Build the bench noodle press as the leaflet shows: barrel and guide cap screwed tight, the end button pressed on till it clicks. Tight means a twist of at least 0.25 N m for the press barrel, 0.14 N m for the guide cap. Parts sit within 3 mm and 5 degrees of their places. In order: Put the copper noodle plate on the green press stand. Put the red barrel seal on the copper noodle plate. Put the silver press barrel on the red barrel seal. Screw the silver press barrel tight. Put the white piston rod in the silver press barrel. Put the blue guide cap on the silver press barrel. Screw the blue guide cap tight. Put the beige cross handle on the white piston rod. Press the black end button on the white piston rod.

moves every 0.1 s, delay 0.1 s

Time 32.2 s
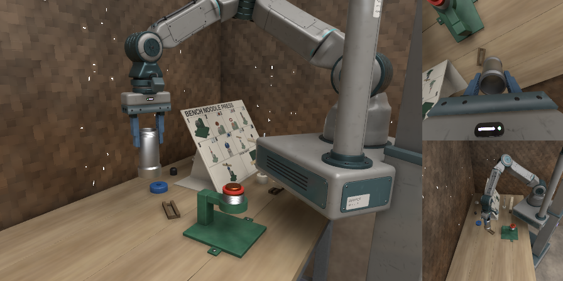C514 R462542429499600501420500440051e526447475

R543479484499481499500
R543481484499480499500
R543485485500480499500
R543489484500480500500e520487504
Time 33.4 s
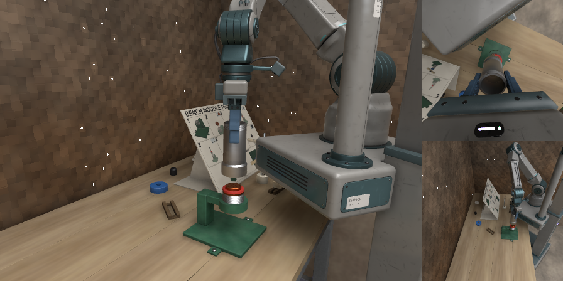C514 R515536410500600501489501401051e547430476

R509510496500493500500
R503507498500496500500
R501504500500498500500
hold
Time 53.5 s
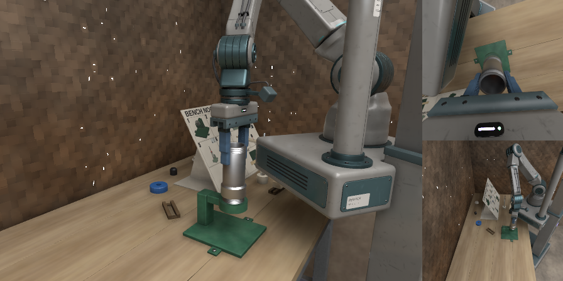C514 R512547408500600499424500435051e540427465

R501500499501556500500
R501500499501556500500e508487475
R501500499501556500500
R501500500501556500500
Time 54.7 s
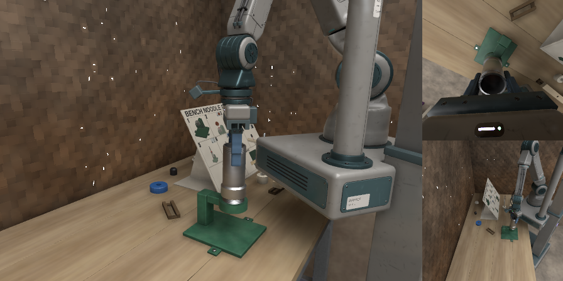C514 R512548408500600499509501600051e549414437

R501500500501556500500
R501500500501556499500
R501500500501556499500
R501500500501556499500
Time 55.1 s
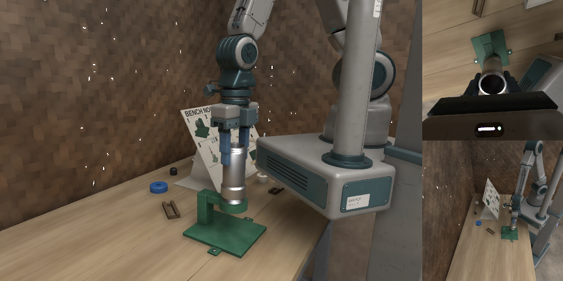C514 R512548408500600499577501564051e551413431

R501500500501553499500
R501500500501535499500
R502500500501514499515
hold
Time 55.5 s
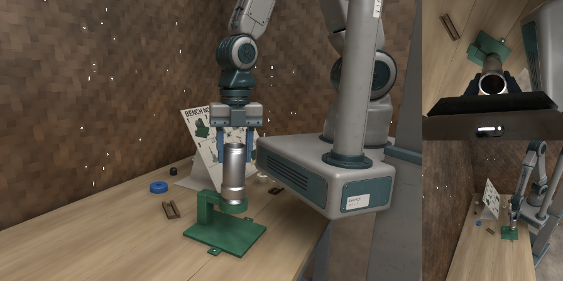C514 R512548408499600500600501501051e552412426

hold
hold
R499500501500496500500
R500500501500478500500e497501509
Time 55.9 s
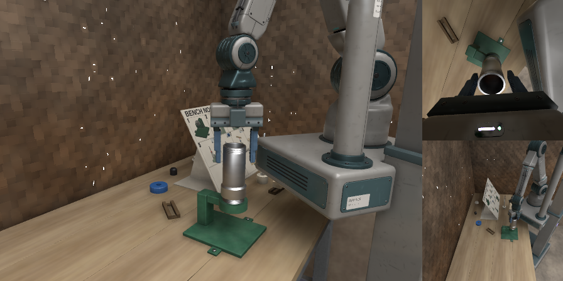C514 R513548408500600500600500500066e552412426

R500500500500458500500
R500500500500446499500
R500500500500444499500
R500500500500444500500
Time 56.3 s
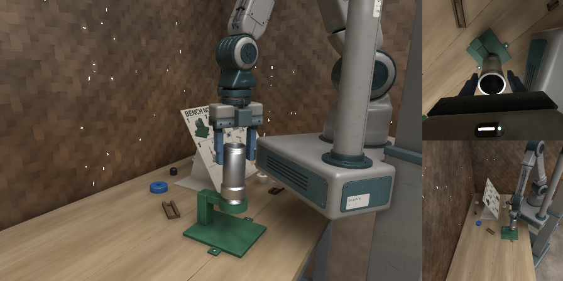C514 R513548408500600501589500546066e551413430

R500500501499443500500
R500500500499443500500
R500500500500444499500
R500500500500444499500
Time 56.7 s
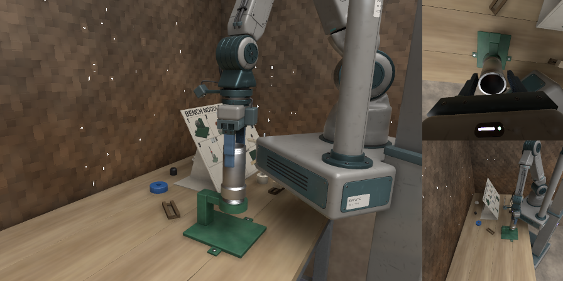C514 R513548409500600500529500596066e550414435

R500500500500444500500e494505520
R500500501500444500500
R500500500500444500500
R500500500500443500500
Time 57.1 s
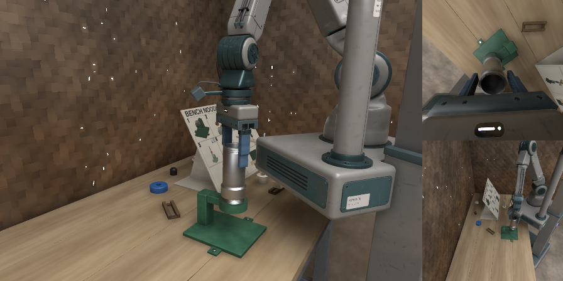C514 R513548409499600500453499588066e547416443

R500500500500443500500
R500500500500444499500
R500500500500444499500
R500500500500444499500e491515529
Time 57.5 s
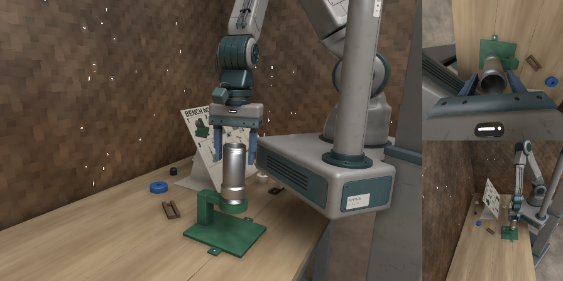C514 R513548408499600500404499528066e545419451

R500500500500444500500
R500500500499444500500
R500500500500443500500
R500500500500443500500
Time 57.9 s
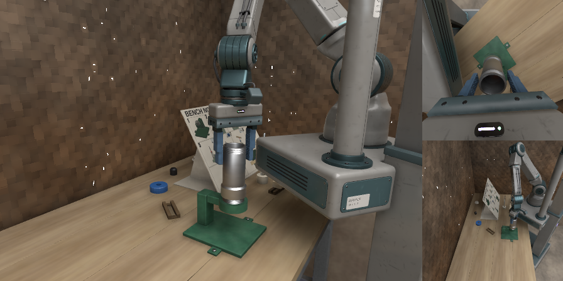C514 R513548408500600500412500452066e541425462

R500500500500444500500e489522526
R500500500500444499500
R500500500500444499500
R500500499500444500500
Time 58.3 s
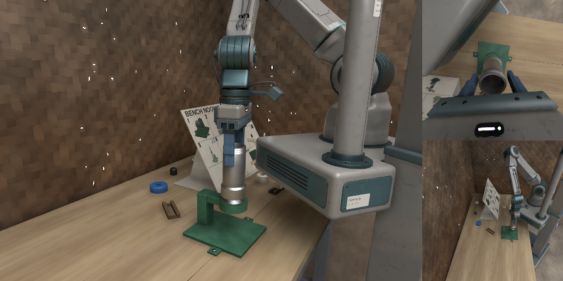C514 R513548409500600500472500404066e537434473

R500500500500447500500
R500500501500465500500
R500500500
R500500499500498500500
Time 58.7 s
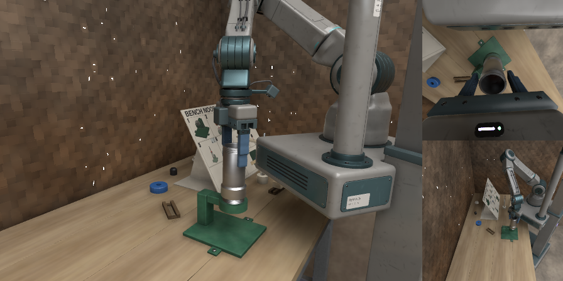C514 R513548409500600500539500408066e534441479

hold
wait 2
R501500500
R501500500500500500460
R501500500500500500460
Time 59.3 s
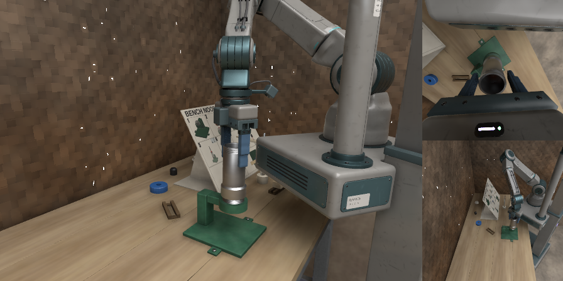C514 R513548408500600500541500409066e534441479

R501500500500500500460
R501500500500500500490
R501500500500500500490
R501500499500500500490
R501500499500504500500
R501500499500522500500e503494496
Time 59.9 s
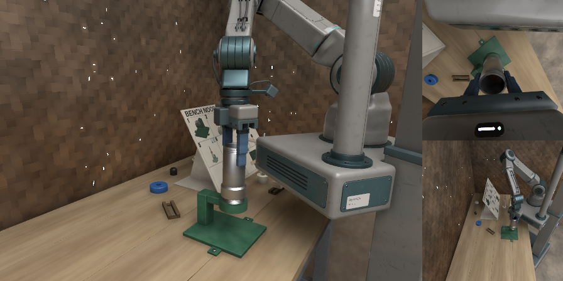C514 R513548408500600500541500409051e534441479

R501500499500542500500
R501500499500554500500
R501500499500557501500
R501500499500557501500
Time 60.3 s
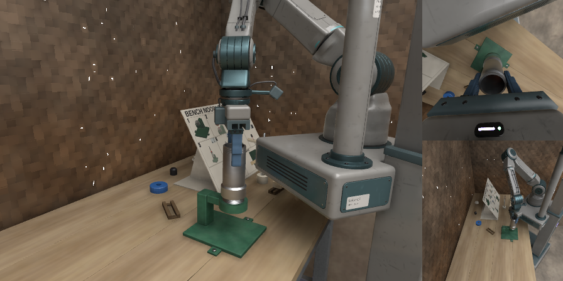C514 R513548408501600500495500400051e536436475

R501500499500557501500e508479477
R501500500500557500500
R501500500500557500500
R501500500501557500500
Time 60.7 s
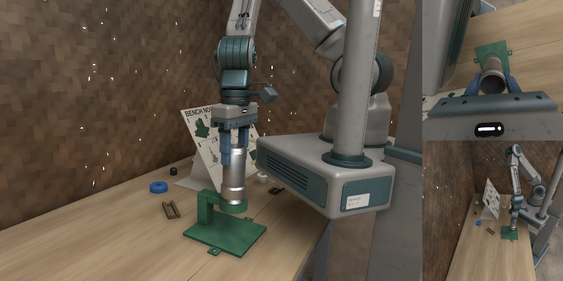C514 R513548408500600499425500433051e539428466

R502500500501557501500
R502500500501557501500
R502500500501557500500
R502500500501557500500
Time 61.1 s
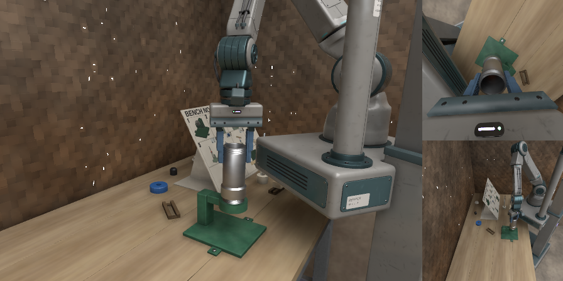C514 R512548408500600499400500506051e543421455

R502500500501557500500
R502500500501557500500
R502500500501557501500
R502500500501556501500
